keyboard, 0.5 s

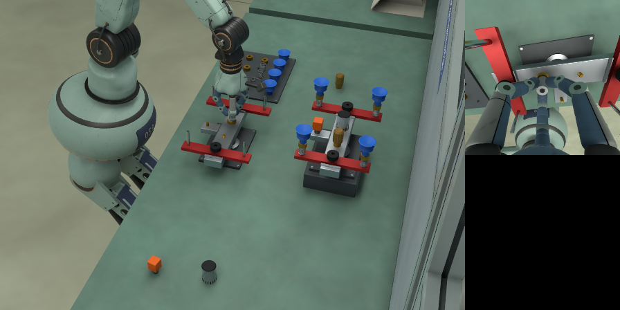R -13 1133 1453, 0 100 0, -82 0 -57, 11, tips 0 -14 147, 13 6 146, -11 6 146. Base. Camera 1230, -1 66 75, 100 1 0

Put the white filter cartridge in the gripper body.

> r8 z4 thumb 0 -20 9 index 20 15 11 middle -19 15 12
